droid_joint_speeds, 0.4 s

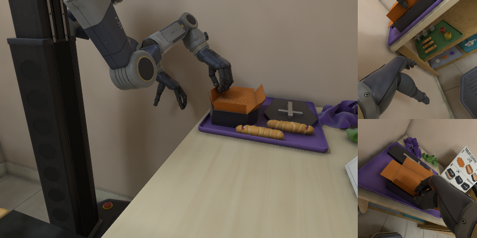R joints -46 35 -26 74 -28 -101 79, 410 142 876, 8 -3 -100, 95 -30 8, 0, tips 17 47 122, 22 58 122, 5 58 120, -12 62 121, -28 64 109. L joints 0 -54 19 119 40 -35 -39, 209 261 762, 0 0 -100, -100 9 0, 96, tips 15 12 123, 21 -106 124, 4 -106 125, -13 -107 122, -28 -104 102. Torso joints 609. Base. Camera 423 -705 1102, -16 91 -38, 98 18 2

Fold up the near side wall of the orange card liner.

[-0.03, -0.04, -0.07, -0.01, -0.13, 0.01, 0.07, 1.00, 0.000, 0.000, 0.000, 0.000, 0.000, 0.000, 0.000, 0.000, 0.000, 0.000, 0.000, 0.000, 0.000, 0.000, 0.000, 0.00, 0.00, 0.00, 0.00, 0.00, 0.00, 0.00, 0.00, 0.000, 0.000, 0.000, 0.000, 0.000, 0.000, 0.000, 0.000, 0.000, 0.000, 0.000, 0.000, 0.000, 0.000, 0.000, 0.000, 0.000, 0.000, 0.000]
